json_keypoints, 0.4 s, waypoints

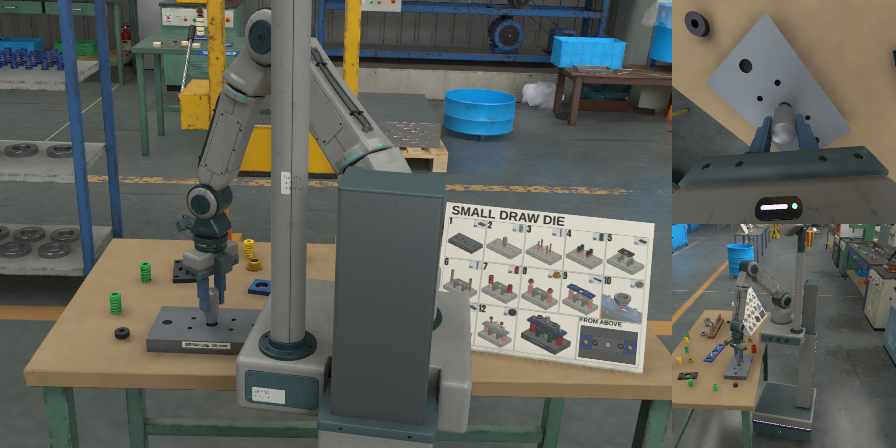R 260 379 84, 0 1 -100, 88 -47 0, 31. Base. Camera -1068 -55 809, 92 13 -37, 15 -99 3
{"arm": {"points": [259.3, 377.7, 204.4, 236.8, 390.8, 84.5, 282.2, 366.7, 84.3]}, "base": [0.0, 0.0, 0.000]}

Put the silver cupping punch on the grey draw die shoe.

{"arm": {"points": [260.8, 378.8, 192.7, 252.3, 384.8, 72.8, 270.0, 375.4, 72.7]}, "base": [0.2, 0.0, 0.000]}
